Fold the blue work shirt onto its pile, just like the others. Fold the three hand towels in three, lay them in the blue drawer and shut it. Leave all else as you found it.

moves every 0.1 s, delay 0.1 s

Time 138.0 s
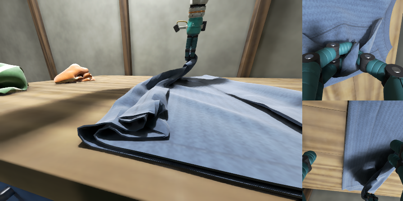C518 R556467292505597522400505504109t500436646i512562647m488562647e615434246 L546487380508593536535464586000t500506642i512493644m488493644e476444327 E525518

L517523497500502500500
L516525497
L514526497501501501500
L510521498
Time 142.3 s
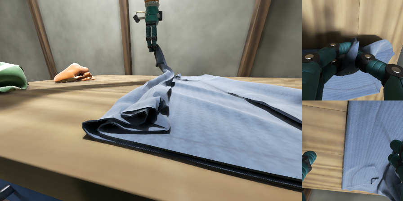C518 R556466292505597522400505504109t500436646i512562647m488562647e615433246 L501477385505598521524479595000t500506642i512493644m488493644e440439330 E525518

L471516506496498501500
L471519506496498500500
L477517505497499500500
L485513503498500501500
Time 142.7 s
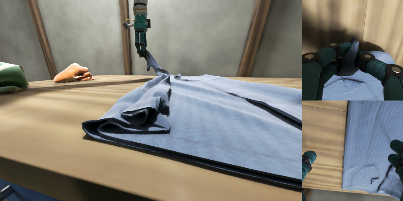C518 R556466292505597522400505504109t500436646i512562647m488562647e615433246 L488483388503599515522485596000t500506642i512493644m488493644e432442330 E525518

L493507501
hold
hold
hold
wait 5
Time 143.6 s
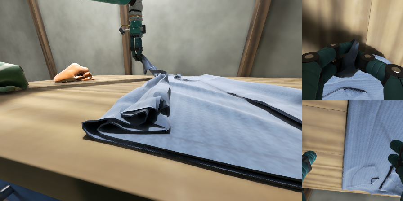C518 R556466292505597522400505504109t500436646i512562647m488562647e615433246 L484487389503599513522486597000t500506642i512493644m488493644e430444330 E525518

L496502501499500500500
L491505502
L486508504498500500500
L484509505497500500500
L483510505497499500500
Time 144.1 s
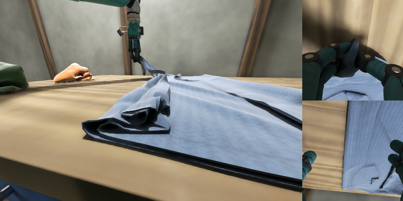C518 R556466292505597522400505504109t500436646i512562647m488562647e615433246 L481489389503599512522488597000t500506642i512493644m488493644e428445330 E525518

L483511504497499500500
L484512504497500501500e495502499
L485512504498500501500
L488511503
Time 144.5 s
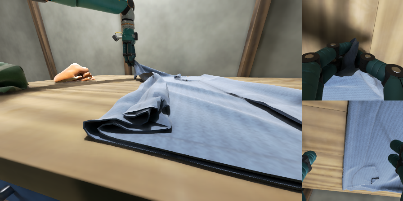C518 R556467292505597522400505504109t500436646i512562647m488562647e615434246 L473494391502600507522493597000t500506642i512493644m488493644e426447330 E525518

L491508502499500500500
L496503501499500500500
hold
hold
